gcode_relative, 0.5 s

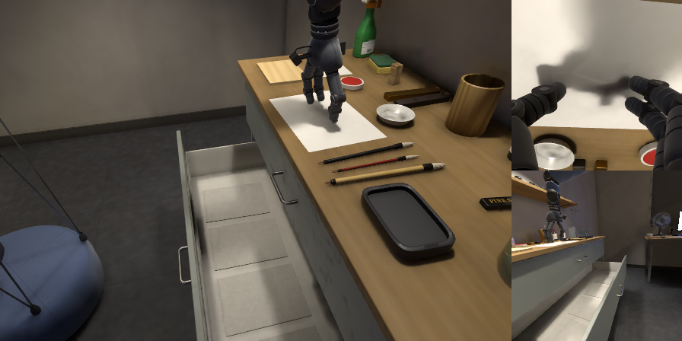R 1083 -250 497, 12 4 -99, -7 100 3, 80, tips 0 -52 177, 15 50 178, -15 50 178. Camera 739 -969 890, 17 77 -61, 97 -23 -2

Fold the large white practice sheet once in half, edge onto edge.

G91 G1 X0.2 Y1.6 Z-14.3 A0.0 B0.0 C0.0 S79.7
